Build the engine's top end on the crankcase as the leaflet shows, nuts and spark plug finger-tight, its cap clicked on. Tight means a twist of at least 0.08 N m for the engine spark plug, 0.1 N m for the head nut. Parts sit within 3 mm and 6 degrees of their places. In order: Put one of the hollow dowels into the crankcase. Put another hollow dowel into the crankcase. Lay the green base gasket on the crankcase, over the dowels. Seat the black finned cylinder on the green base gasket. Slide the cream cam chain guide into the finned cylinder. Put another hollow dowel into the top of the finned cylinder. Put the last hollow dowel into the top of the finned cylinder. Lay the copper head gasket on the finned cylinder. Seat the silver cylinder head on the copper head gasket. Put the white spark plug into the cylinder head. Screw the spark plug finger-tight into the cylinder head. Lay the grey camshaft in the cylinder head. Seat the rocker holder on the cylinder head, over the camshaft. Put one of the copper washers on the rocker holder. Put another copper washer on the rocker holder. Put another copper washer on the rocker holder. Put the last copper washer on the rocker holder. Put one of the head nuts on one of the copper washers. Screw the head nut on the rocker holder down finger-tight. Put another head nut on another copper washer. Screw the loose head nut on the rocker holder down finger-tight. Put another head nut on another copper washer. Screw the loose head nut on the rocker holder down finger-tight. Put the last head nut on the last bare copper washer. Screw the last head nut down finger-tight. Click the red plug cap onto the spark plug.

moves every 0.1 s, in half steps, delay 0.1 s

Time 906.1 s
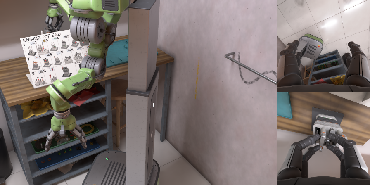C532 R362686739487598512432500426020t518482647i518518646m482518647r482482647e424657686 L431712483500600500401500485126t518574647i518426647m482426647r482574647e453662556

R502498499
R501498502
hold
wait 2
R502498499500504500500
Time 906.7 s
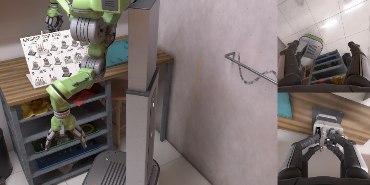C532 R362687739487598512432500426020t518482647i518518646m482518647r482482647e424656687 L431712483500600500401500485126t518574647i518426647m482426647r482574647e453662556

R502498499500508500500
hold
R502498499
R502498499500502500500
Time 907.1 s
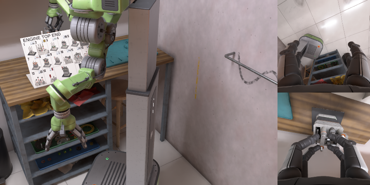C532 R362686739488598512430500429020t518482647i518518646m482518647r482482647e423656687 L431712483500600500401500485126t518574647i518426647m482426647r482574647e453662556

hold
hold
Rt500503500i500498500m500497500r500503500
Rt500505500i500496500m500495500r500505500
Rt500505500i500496500r500505500
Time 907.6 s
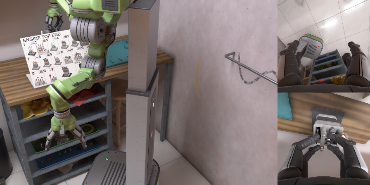C532 R362686740488599512429500429018t518483647i518517646m482517647r482483647e423656687 L431712483500600500401500485126t518574647i518426647m482426647r482574647e453662556

Rt500505500i500496500m500495500r500505500
Rt500505500i500496500m500495500r500505500
Rt500501500i500495500m500495500r500505500
Ri500501500m500495500r500505500
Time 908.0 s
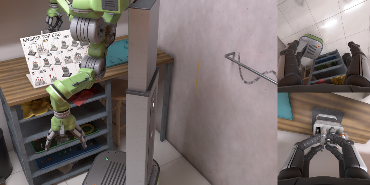C532 R362686740488599512429500429011t518488647i518514647m482511647r482489647e423656687 L431712483500600500401500485126t518574647i518426647m482426647r482574647e453662556

Rm500495500r500506500
Rm500495500
Rt500512495i500482493m500486493r500515493
Rt500523488i500467482m500472481r500528481
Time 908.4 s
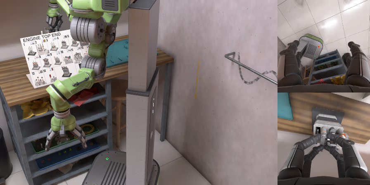C532 R362686740488599512429500429012t518487647i518515647m482507647r482493647e423656687 L431712483500600500401500485126t518574647i518426647m482426647r482574647e453662556

Rt500530482i500458473m500462471r500538470
Rm500464472r500536471
Rm500464473r500536472
hold
hold
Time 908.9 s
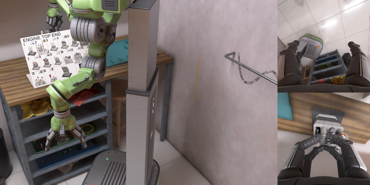C532 R362687740488599512429500429005t518490646i518511646m482505645r482496645e423656687 L431712483500600500401500485126t518574647i518426647m482426647r482574647e453662556

R502498499502508499500
R502498499502514499500
R504498499502518499500
R502498499500520500500
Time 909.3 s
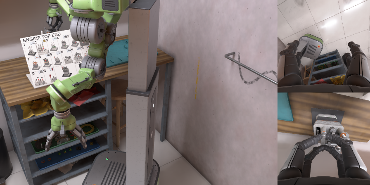C532 R362686740488598513425500434005t518490646i518511646m482505645r482496645e423656687 L431712483500600500401500485126t518574647i518426647m482426647r482574647e453662556

R502498499500520500500
R502498499502520499500
R504498499502520499500
R504498499502518499500
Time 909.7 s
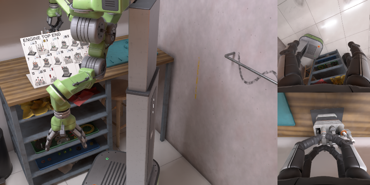C532 R362686740490598514416499446005t517490646i518510646m482505645r482496645e423655686 L431712483500600500401500485126t518574647i518426647m482426647r482574647e453662556

R502498499502512499500
hold
hold
Ri499462475
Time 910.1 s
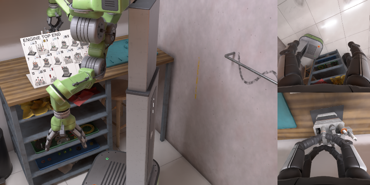C532 R362686741491598516413500452005t517490646i518510646m482505645r482496645e423655686 L431712483500600500401500485126t518574647i518426647m482426647r482574647e453662556

R503498497
hold
hold
hold
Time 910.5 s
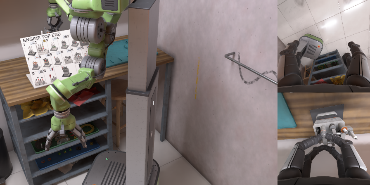C532 R362686741491598516412499452003t518491646i518510646m482505645r482496645e423655686 L431712484500600500401500485126t518574647i518426647m482426647r482574647e453662556

Rt501524486i499467479m500468478r500531478
Rt500510496i500485494m500485493r500515493
Rt501496501i500502500m500500501r500501500
Rt501486506i500504501m500502501r500501500
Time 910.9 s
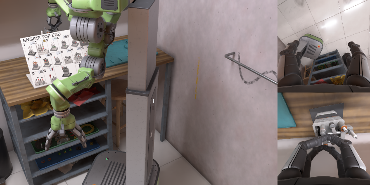C532 R361686742490598516412499452000t516502640i518508646m482505645r482494646e423655686 L431711484500600500401500485126t518574647i518426647m482426647r482574647e453662556

Rt501482505i500508500m500509500r500492499
Rt503479506i500507500m500510500r500490500
Rt503479505i500505500r500490500
Rt502483504
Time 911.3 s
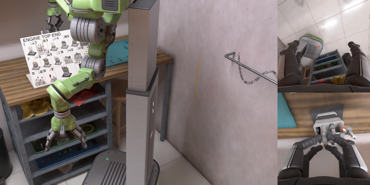C532 R363686740491598516412500452016t517484646i518516646m482513646r482487646e423654686 L431712483500600500401500485126t518574647i518426647m482426647r482574647e453662556

Rt501499500i500501500m500503500
R499492498t500506499
R503486497t500508499m500501500
R509484504
